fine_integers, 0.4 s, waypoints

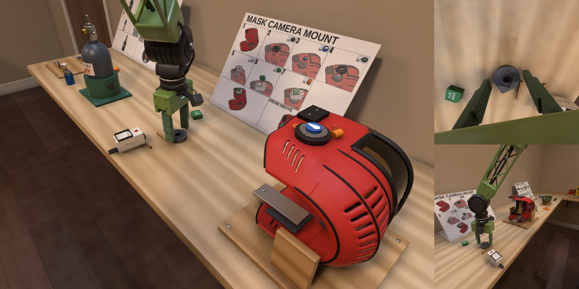R 949 144 19, 1 0 -100, -100 5 -1, 64. Camera 382 -217 462, 74 32 -59, 40 -92 1
94879,14417,1859,-21642,22715,-75,6414

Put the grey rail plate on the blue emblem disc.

94890,14438,795,-21638,22706,-87,6414
